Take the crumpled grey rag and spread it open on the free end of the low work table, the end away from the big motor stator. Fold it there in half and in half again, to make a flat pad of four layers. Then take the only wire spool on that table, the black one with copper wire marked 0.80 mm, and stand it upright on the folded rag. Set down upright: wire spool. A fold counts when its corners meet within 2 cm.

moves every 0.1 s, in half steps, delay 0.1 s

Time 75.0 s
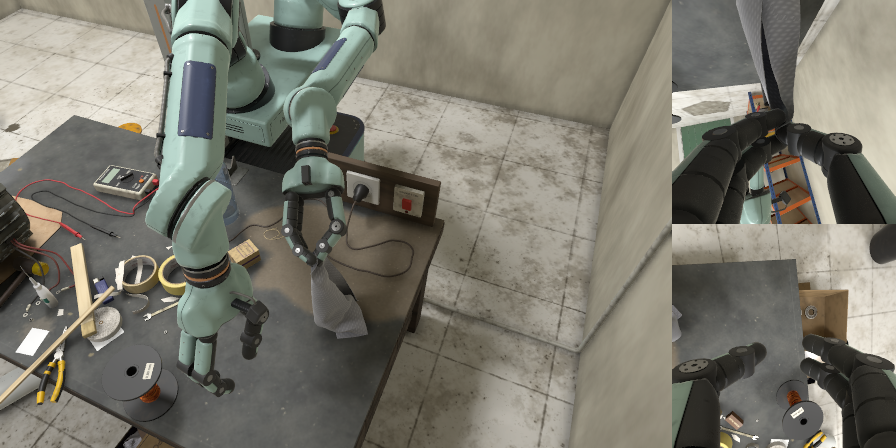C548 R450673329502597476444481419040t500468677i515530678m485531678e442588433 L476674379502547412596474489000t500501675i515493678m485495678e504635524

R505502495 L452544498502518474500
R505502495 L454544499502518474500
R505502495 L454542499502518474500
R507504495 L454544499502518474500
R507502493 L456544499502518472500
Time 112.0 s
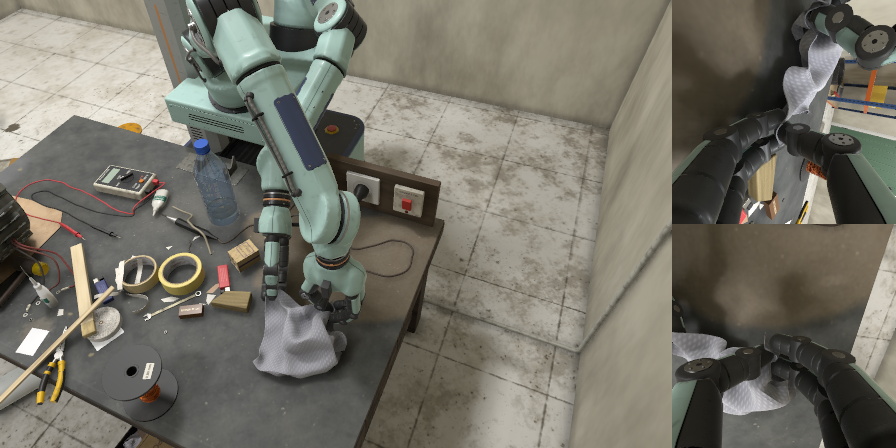C548 R488712374501600500594499467000t500477674i515493673m485495674e449589435 L453716390494557418505418443000t500500675i515494678m485493679e492640520

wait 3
R500500500
R500496500 L498496500
R499480496500508500500 L497478495502500500500
R500462490500518500500 L495458493
R498448486500524500500 L494442489504500501500
R498444486500526500500 L492436489506500501500
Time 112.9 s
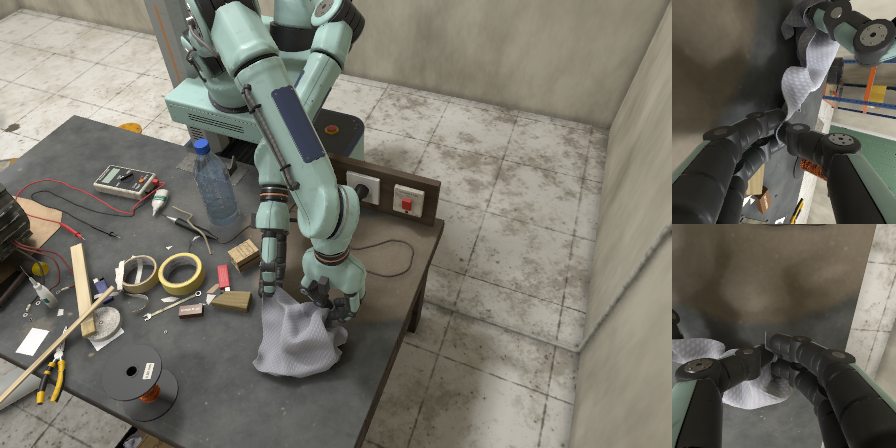C548 R488705372501600499590498457000t500477674i515493673m485495674e448586436 L452708388494558419506419441000t500500675i515494678m485493679e490633519

R496438485500528500500 L492430487504500503500
R498438486502530500500 L494432489504500503500
R499440484502530500500 L494434489506500501500
R499440484500530500500 L492432487506500501500
R500438486500528502500 L492432487504500503500
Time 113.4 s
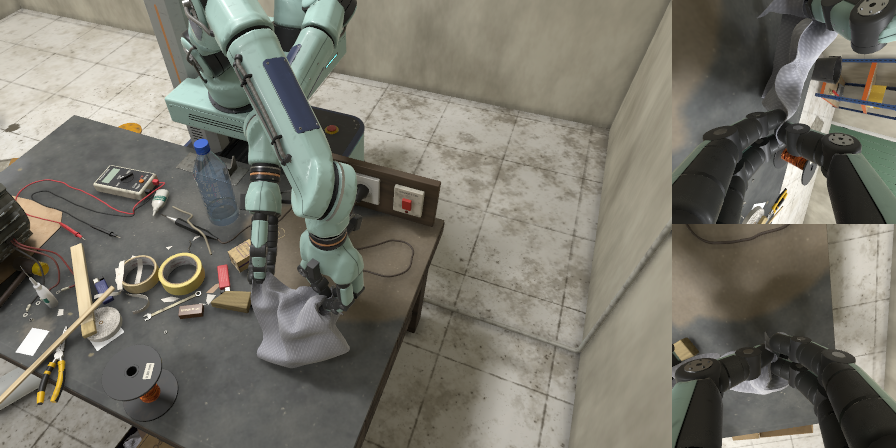C548 R487688368502600499575498434000t500477674i515493673m485495674e448582439 L450690385493562422507422438000t500500675i515494678m485493679e486625520

R498438486502528502500 L492434487504498503500
R499440484502530500500 L494434487504498503500
R497442483500528500500 L492434489504500503500
R500448488500524500500 L494442489502500502500
R500458490500520500500 L495454491502500500500
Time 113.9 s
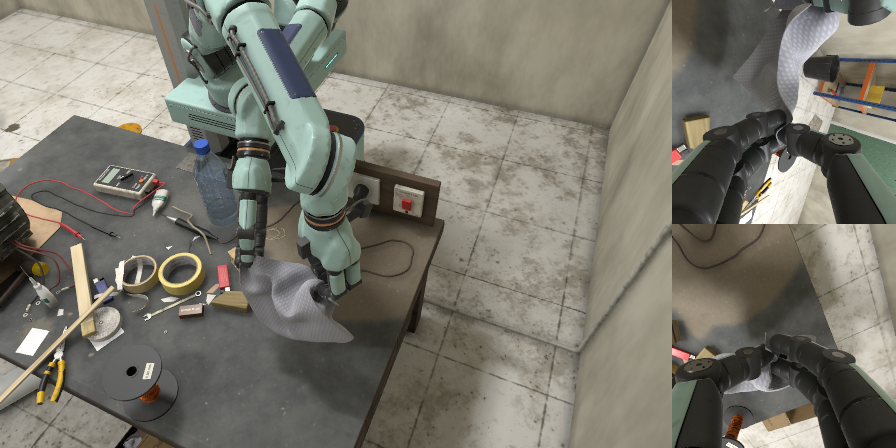C548 R487673364501600500556499417000t500477674i515493673m485495674e448580441 L447673382492564424510424435000t500500675i515494678m485493679e481622519

R499478494 L499474494
hold
R500500500
hold
hold
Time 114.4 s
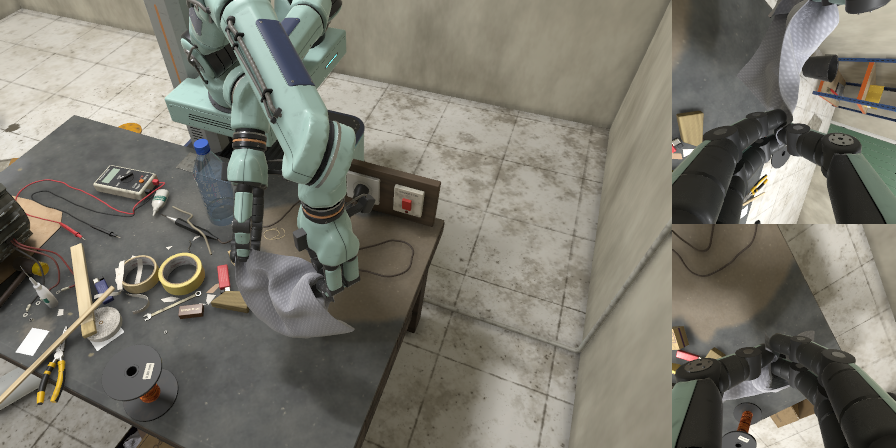C548 R487670363501600500552499414000t500477674i515493673m485495674e448580441 L447670381492565424510425435000t500500675i515494678m485493679e479622519

R502500500
R506500499
R509500497
R511500496
R511500496
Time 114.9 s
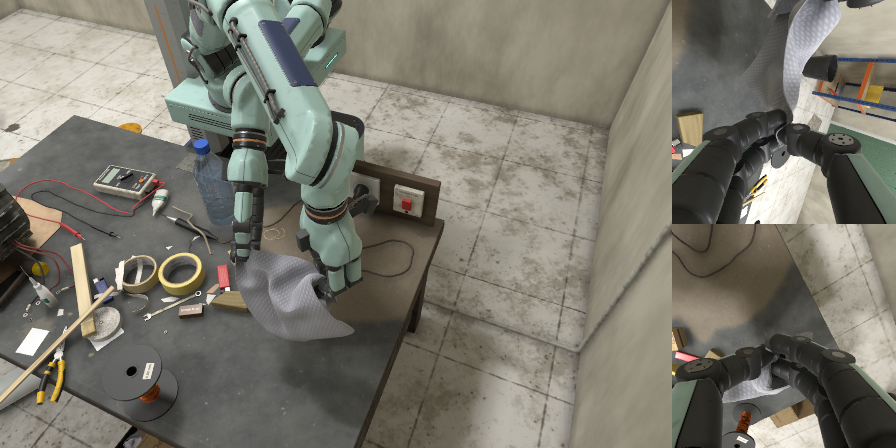C548 R488670362501600500552499414000t500477674i515493673m485495674e449581441 L447670381492564424510425435000t500500675i515494678m485493679e479622519

R511500498
R511500498
R513498496
R513498496
R511500498
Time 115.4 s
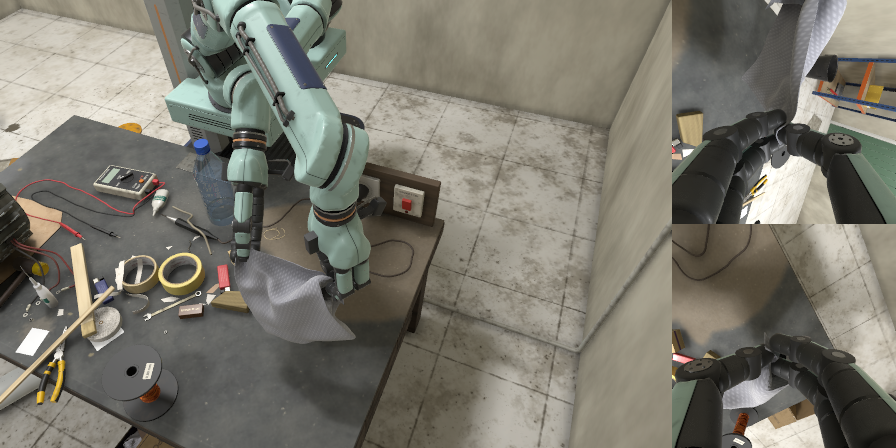C548 R491670361501600500552499414000t500477674i515493673m485495674e452583440 L447670381492564424510425435000t500500675i515494678m485493679e479622519

R511500498
R511500496
R511500496
R511500496
R511498496
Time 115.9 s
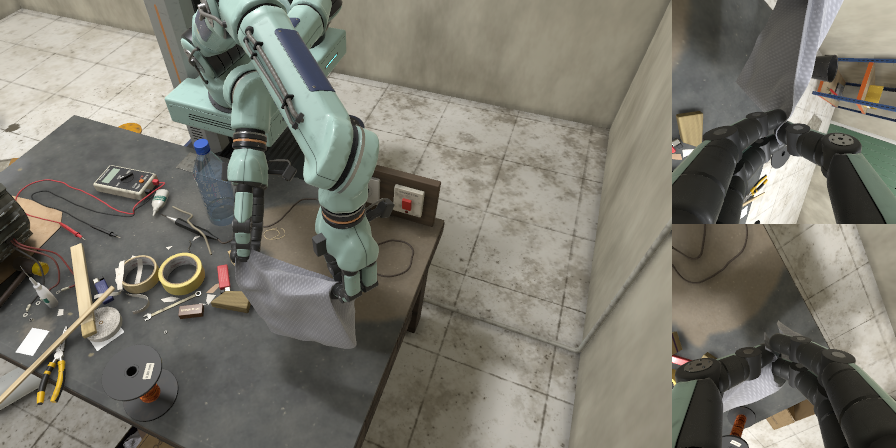C548 R494670360501600500552499414000t500477674i515493673m485495674e454586439 L447670381492564424510425435000t500500675i515494678m485493679e479622519

R512500498
R512500498
R513500496500500500500
R511500496
R513500496
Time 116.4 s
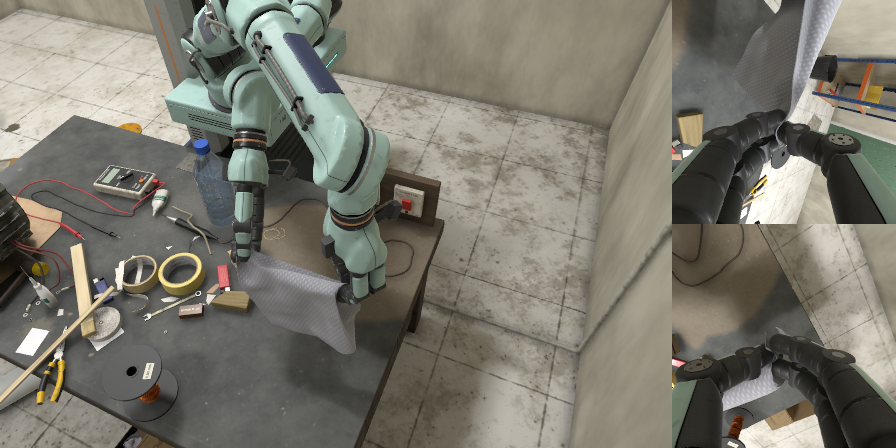C548 R497670359500600500552500414000t500477674i515493673m485495674e456588438 L448670381492564424510425435000t500500675i515494678m485493679e479622519

R498498502 L500500500
hold
L496498501
hold
hold
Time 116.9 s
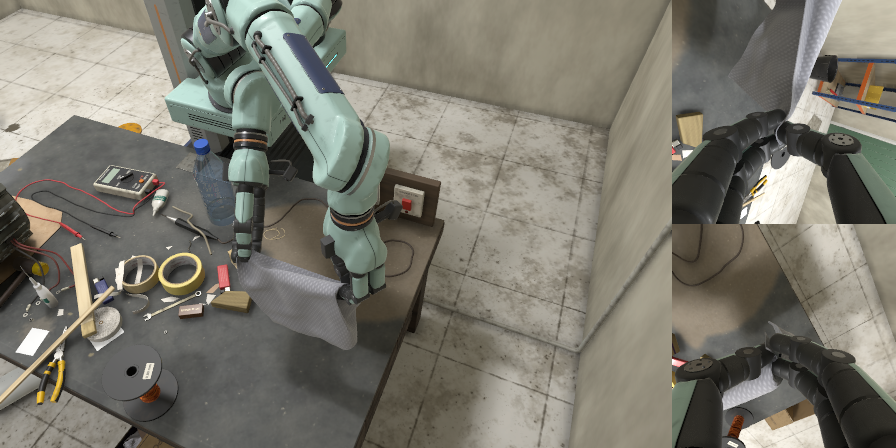C548 R496670359501600500552500414000t500477674i515493673m485495674e455588438 L448670381492564424510425435000t500500675i515494678m485493679e479622519

hold
hold
hold
hold
hold
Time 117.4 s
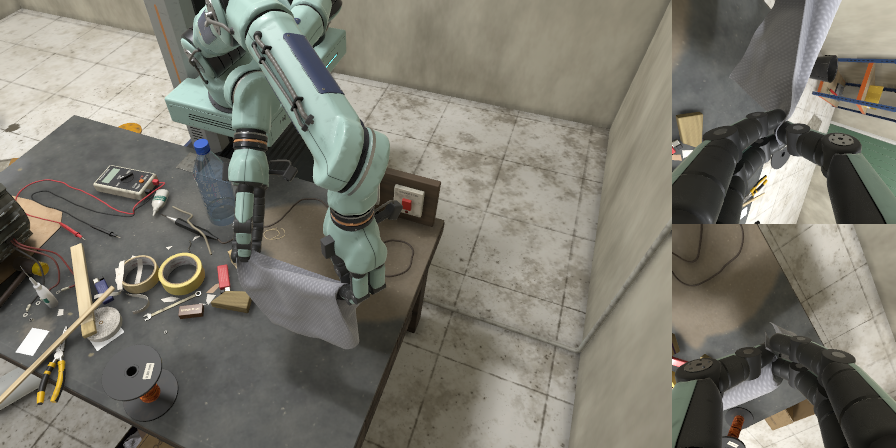C548 R496670359501600500552500414000t500477674i515493673m485495674e455588438 L448670381492564424510425435000t500500675i515494678m485493679e479622519

hold
hold
hold
hold
hold
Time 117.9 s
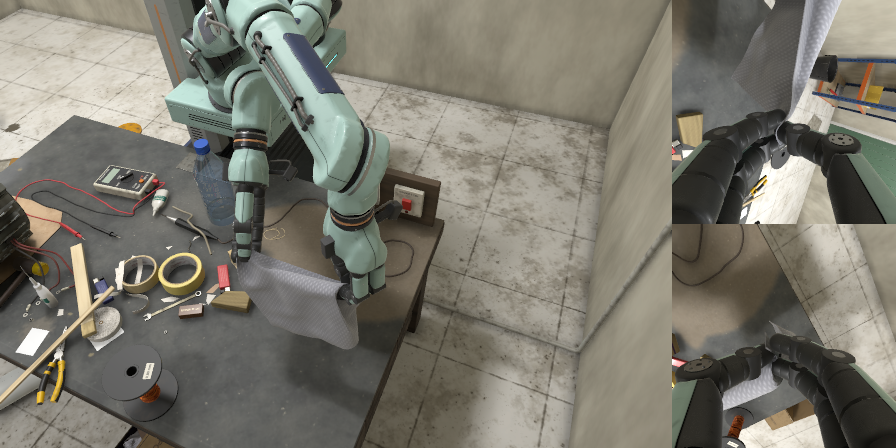C548 R496670359501600500552500414000t500477674i515493673m485495674e455588438 L448670381492564424510425435000t500500675i515494678m485493679e479622519

hold
hold
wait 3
R503508482498504500500 L502508486490500500500
R502516462498510500500 L505516470478498501500
R504524452496512499500 L506526460472498500500
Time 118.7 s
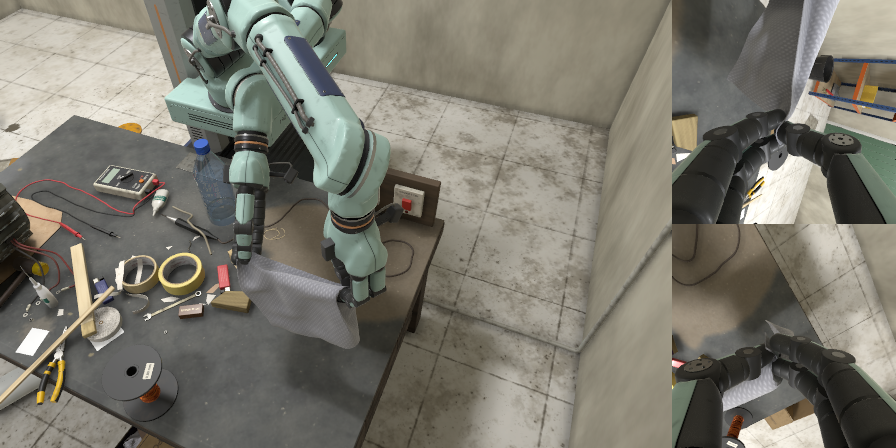C548 R497671356500600499549499413000t500477674i515493673m485495674e457593436 L449671378493559419510420441000t500500675i515494678m485493679e479624519

R502522450496510499500 L505524458467498501500
R507522459496510499500 L508526463471498502500
R510534473498508500500 L512532478480500499500m500526486
R514536486500508500500 L514536490484500498500
R518538503502506500500 L517540507494502499500e514504502
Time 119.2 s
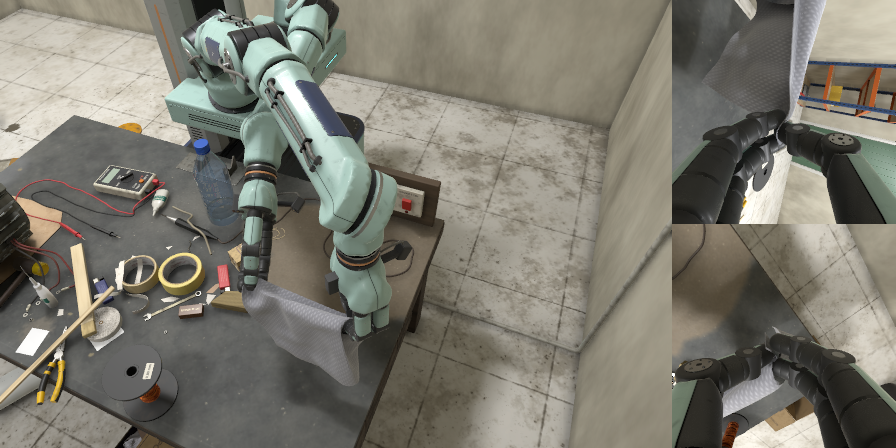C548 R498679347500600498541498409000t500477674i515493673m485495674e460609429 L452678370494540409510409459000t500500674i515494678m485493679e477630517

R521542523504502501500 L520542525506502499500
R524540540 L522538540512502498500
R523542546502500500500 L521544548513502496500
R520544550 L519544549513502496500
R520544550 L518546551511502496500e540478514
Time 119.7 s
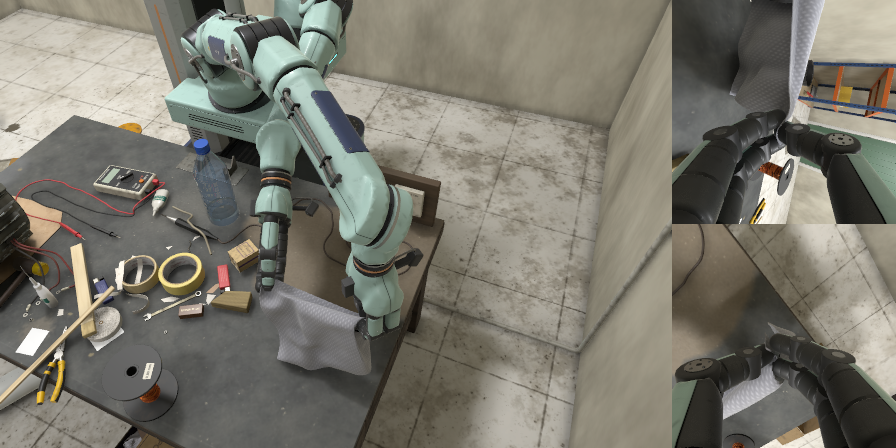C548 R504691357499600500540501408000t500477674i515493673m485495674e463603433 L457690380493548413508413452000t500500674i515494678m485493679e487626520

R520544550 L518544551511504498500e542482515
R519544549 L518546551511504498500
R517540545 L515540545509502497500
R512532538 L510534538509502497500
R510520524 L506522523
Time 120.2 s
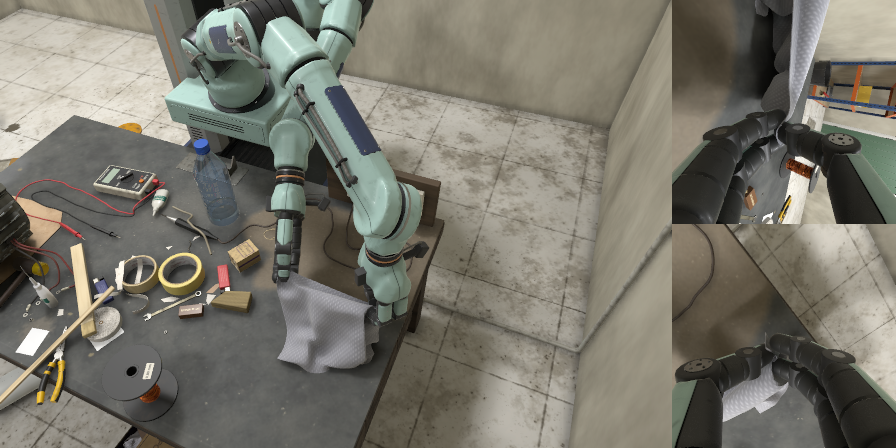C548 R508702369499600500540500408000t500477674i515493673m485495674e465597437 L462702392493555417504417445000t500500674i515494678m485493679e498624523

R505508509 L502508511
hold
hold
hold
hold
hold
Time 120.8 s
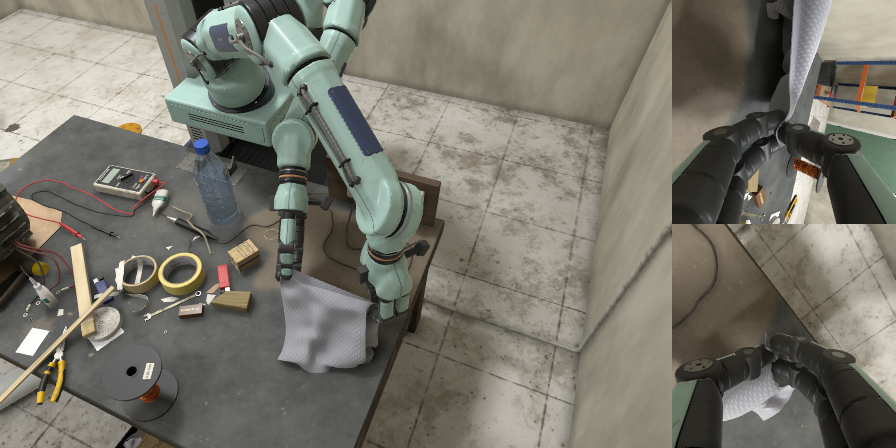C548 R509703370499600500540500408000t500477674i515493673m485495674e465596438 L462703393493556417504417444000t500500674i515494678m485493679e499624524

hold
R501504516 L501506516502502498500
R503510535 L503512535505504497500
R505514545 L503512543505504497500
R505516545500500498500 L503514545504502499500
R505516545 L503518547506502499500
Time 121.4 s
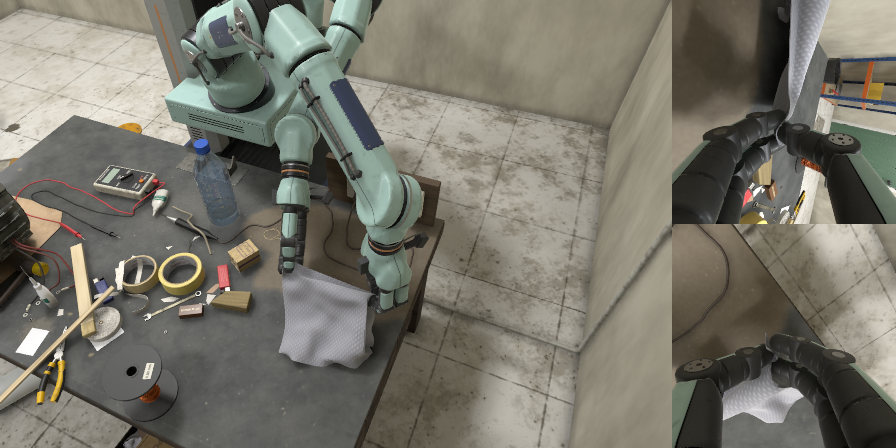C548 R510707378500600500540500408000t500477674i515493673m485495674e465592441 L463706402492558419502419442000t500500674i515494678m485493679e505622526

R505516547 L503516547507504497500
R503516547 L503514545507504497500
R503520545 L501516545506504499500
R503520545 L501518545506502499500
R503520545 L501516545505502497500
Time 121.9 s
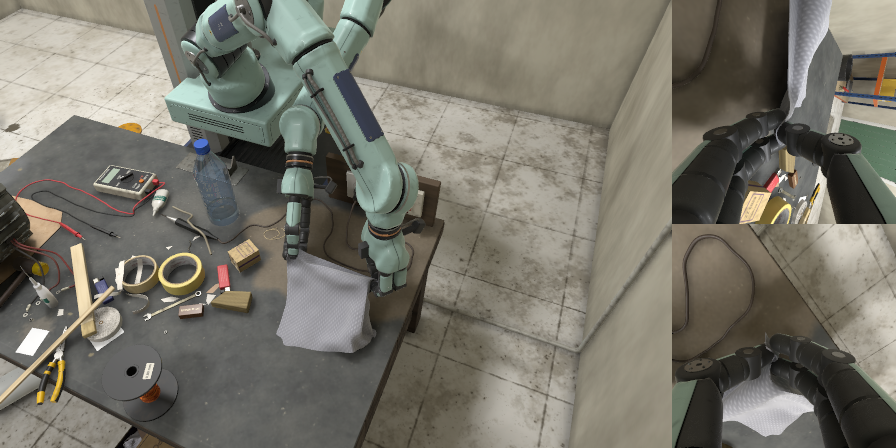C548 R510712391500600500540500408000t500477674i515493673m485495674e466587445 L463710414491562422499422437000t500500674i515494678m485493679e512619530

R504518541 L501514543505502497500
R503516535 L501512535504504499500
R501510520 L501508520
hold
hold
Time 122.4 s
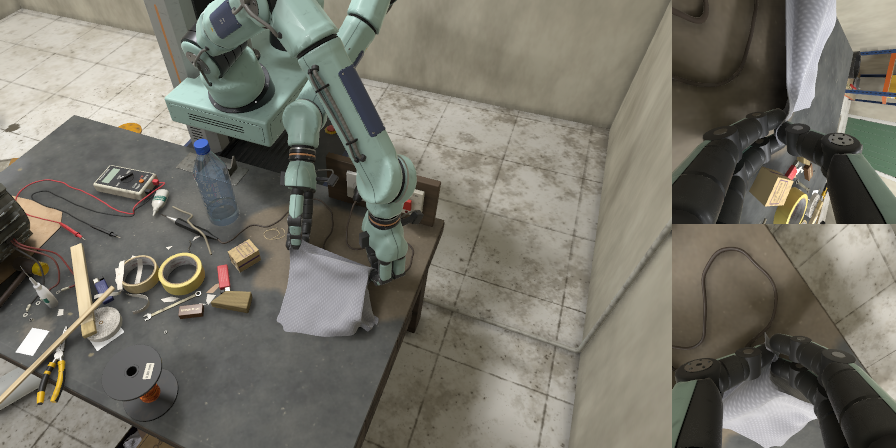C548 R511715398500600500540500408000t500477674i515493673m485495674e467585447 L464713421490564424497423436000t500500674i515494678m485493679e516619533

hold
hold
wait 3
R502504500 L500504502
R502510502 L500510502
R502514502 L499514504
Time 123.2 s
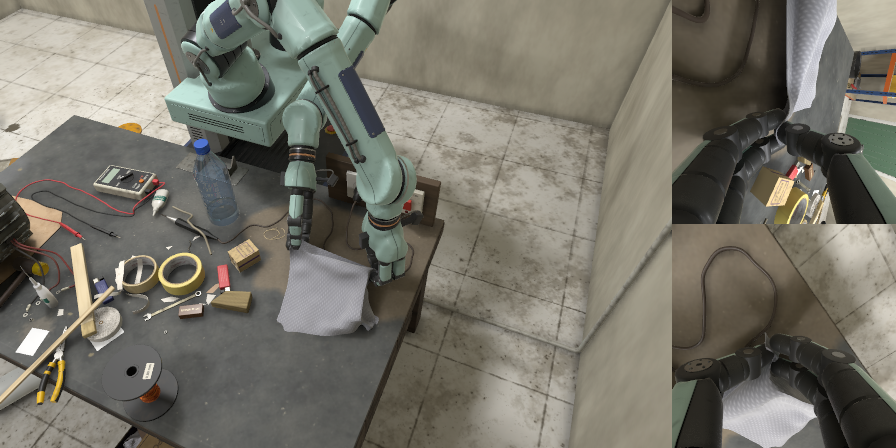C548 R511716398500600501540500408000t500477674i515493673m485495674e468586447 L464714421490564424496424436000t500500674i515494678m485493679e516619533

R502514502 L499514504
hold
hold
L500500500
hold
hold
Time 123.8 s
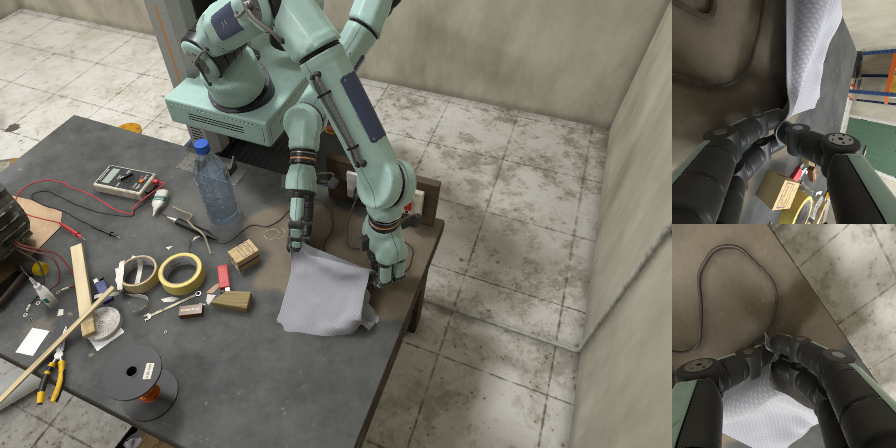C548 R511718399500600501540500408000t500477674i515493673m485495674e468587446 L464716422490564424497424436000t500500674i515494678m485493679e516621533

R502500498t500521491i500490493m500488493
R503500496t500511496i500506500m500504499
R505498495t500496501i500528504m500524503
R505498495t500488503i500536505m500530504
R503500494t500484504i500532504m500531504
R501500494t500489502i500520501m500522502
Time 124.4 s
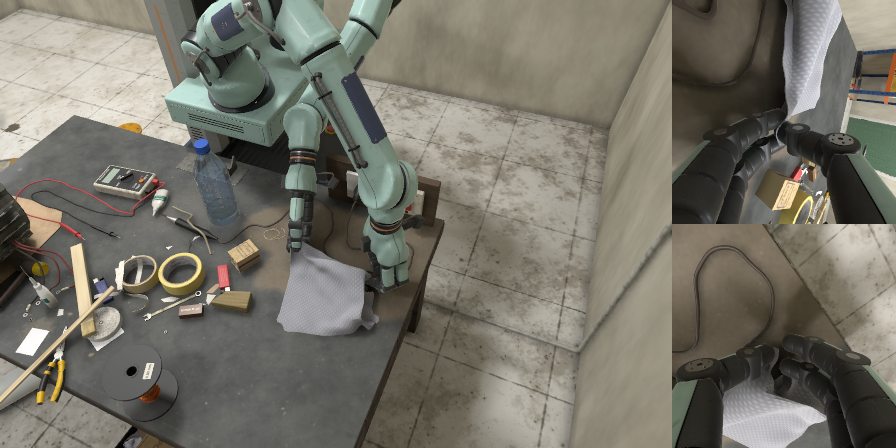C548 R512718397500600500540500408024t500472675i515520678m485517677e468588446 L464716422490564424497424436000t500500674i515494678m485493679e516621533

R503500494t500496501i500508500m500512501
R503500494m500505500
R503500494
R501498494t500501500
R501500494
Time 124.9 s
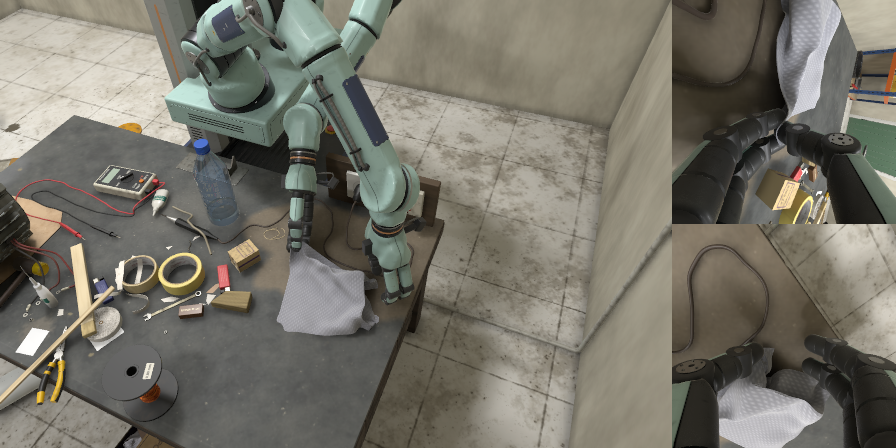C548 R512718396500600501540500408045t500465677i515533678m485533678e469589445 L464716422490564424497424436000t500500674i515494678m485493679e516621533

R503500494
hold
hold
hold
hold
R500478500t500503500i500498500m500498500
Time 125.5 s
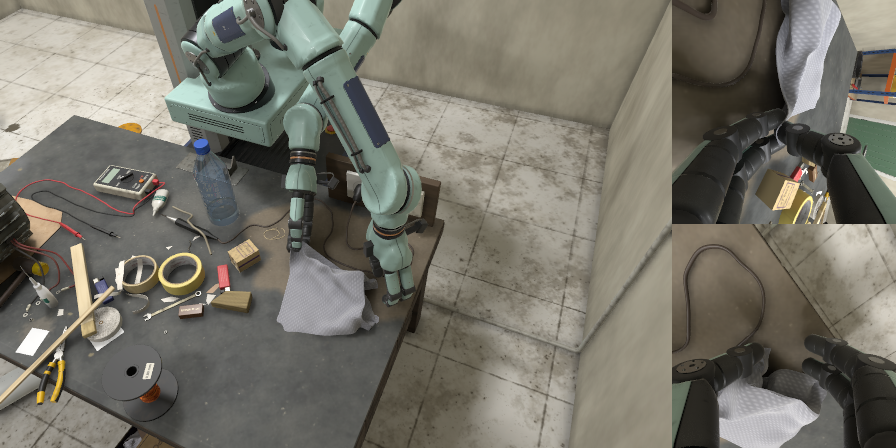C548 R513718395500600501540500408045t500465677i515533678m485533678e469589445 L464716422490564424497424436000t500500674i515494678m485493679e516621533

R498454500t500506500i500495500m500495500
R495436493498506500500
R489432482500512500500t500505500i500495500m500495500
R474434461500526500500t500503499i500498500m500498500
R461440441500540500500t500510497i500493498m500493498
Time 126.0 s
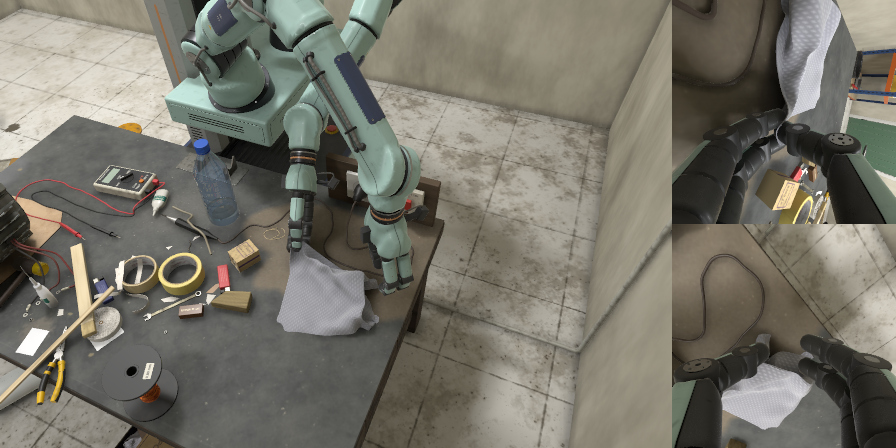C548 R510702390501600500531499405032t500472677i515527678m485527678e464582448 L464716422490564424497424436000t500500674i515494678m485493679e516621533

R458448435500548500500t500501500i500499500m500498500
R459452437500546500500
R468462448500536502500
R476472462500526502500
R487486480500514500500t500499500
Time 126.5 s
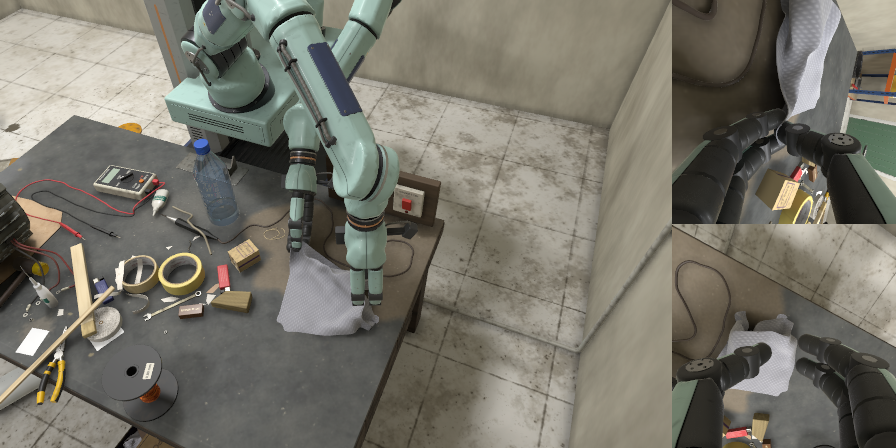C548 R500691376500600499495499400029t500474677i515526678m485525678e461582445 L464716422490564424497424436000t500500674i515494678m485493679e516621533

R495496493500504500500
hold
hold
R508520503490502496500t500502500i500499500m500499500
R514544504479506493500t500505500i500495500m500495500
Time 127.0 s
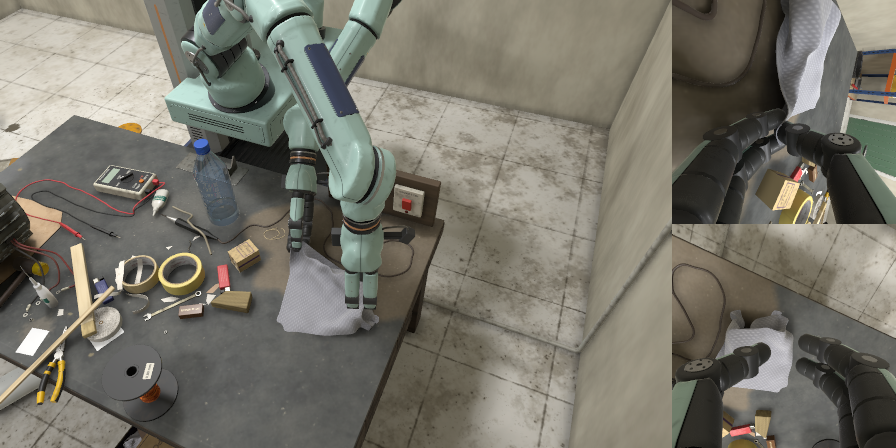C548 R500692375501600497492497400030t500473677i515526678m485525678e461582446 L464716422490564424497424436000t500500674i515494678m485493679e516621533

R517558507473506490500t500509500i500492500m500492500
R519560507471506489500t500510500i500489500m500489500
R519562507471508489500t500505500i500495500m500495500
R515564506473508490500t500504500i500495500m500495500
R511564506479504491500t500504499i500497499m500497499
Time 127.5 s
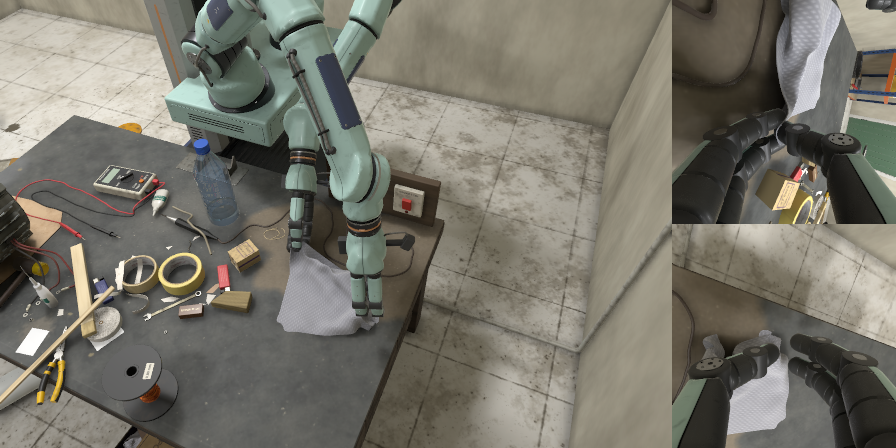C548 R505708376509596473484475405010t500483677i515516678m485516678e466581451 L464716422490564424497424436000t500500674i515494678m485493679e516621533

R503556505487502494500t500501500i500499500m500499500
R497548504t500502500i500499500m500499500
R495540503t500506498i500495499m500495499
R496532501t500499500i500499500m500499500
R498518502t500498500
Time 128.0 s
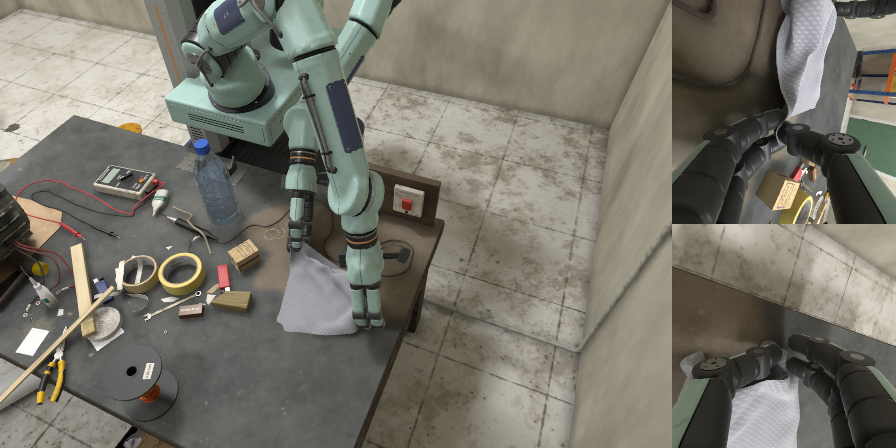C548 R505721376511594468483470406001t500489675i515512677m485512677e471586449 L464716422490564424497424436000t500500674i515494678m485493679e516621533

Rm500502501
Rt500498501
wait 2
Rm500501500
R500502500
R500504500
hold
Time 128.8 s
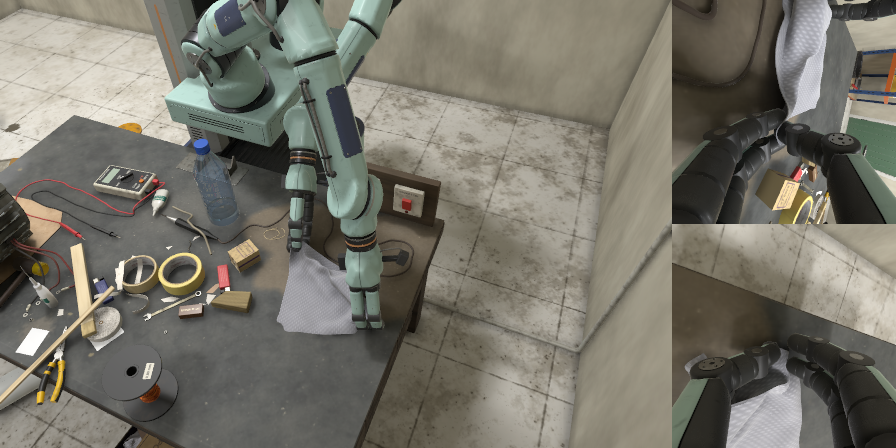C548 R505722376511594468483470406006t500485677i515513678m485514678e471587448 L464716422490564424497424436000t500500674i515494678m485493679e516621533

hold
hold
hold
hold
hold
hold
Rt500501500
Rt500501500m500499500
Rt500500501
Rt500499500
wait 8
R501502494 L498500498
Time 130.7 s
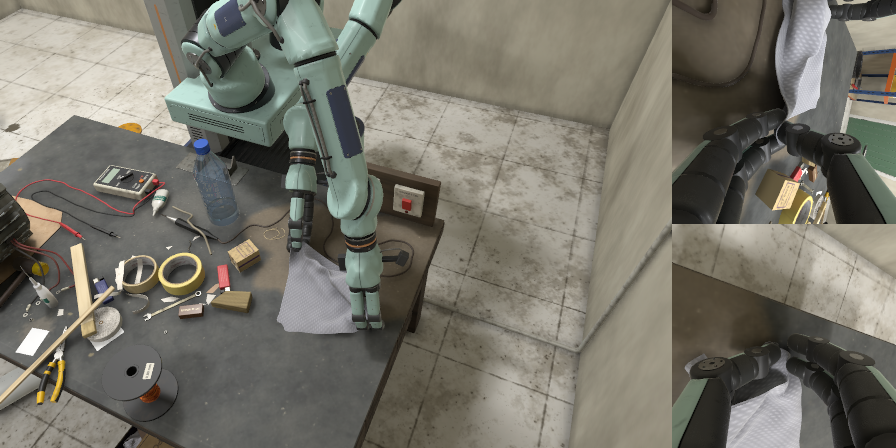C548 R505722376511594468483470406006t500485676i515513678m485513678e471587448 L464716422490564424497424436000t500500674i515494678m485493679e516621533

R500502488 L497500493
R496502477t500500501 L496500487
R493502465 L495500483498500500500
R489502452 L492502476496502499500
R487504443t500501500 L491504470496502499500
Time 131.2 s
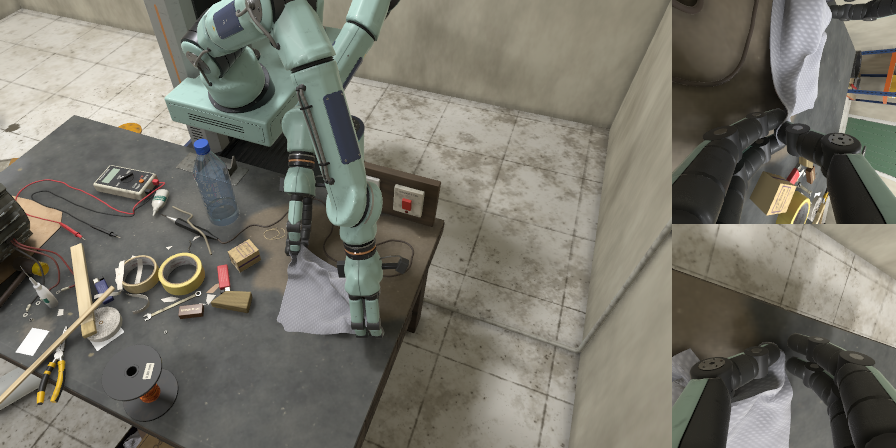C548 R504722370511594468483470406007t500484677i515513678m485513678e469590444 L463716418490563423496423437000t500500674i515494678m485493679e514623531

R480504434 L489502464496502501500
R479504430 L488500460496504501500
R475504429t500502499 L486502457494504501500
R472504433 L486502457494504499500
R471504439 L488504460494502499500
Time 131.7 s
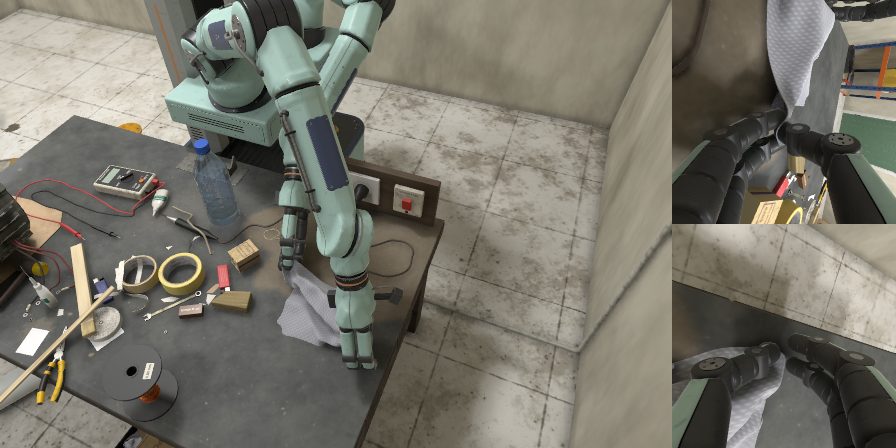C548 R498722352511594468483470406006t500485677i515513678m485513678e463598435 L459717407487560421495420440000t500500674i515494678m485493679e508628527

R473502443 L486500459494502501500
R472502445 L488502458494502501500
R472502445 L486502457494504501500
R474502447 L486504459494504499500
R476502450 L488502458494504499500
